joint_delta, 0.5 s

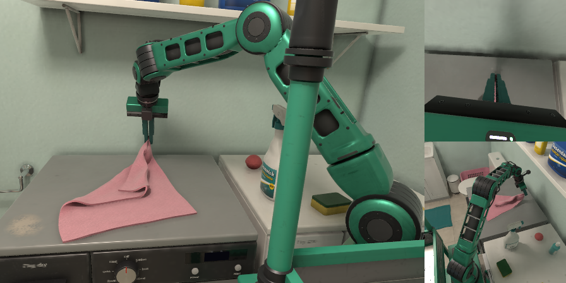R joints -44 36 6 78 35 44 24, 872 394 942, 43 -3 -90, -10 -100 -1, 5. Camera -219 408 1266, 94 -21 -28, -20 -98 7

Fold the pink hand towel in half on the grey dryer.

R535598491345487632503499
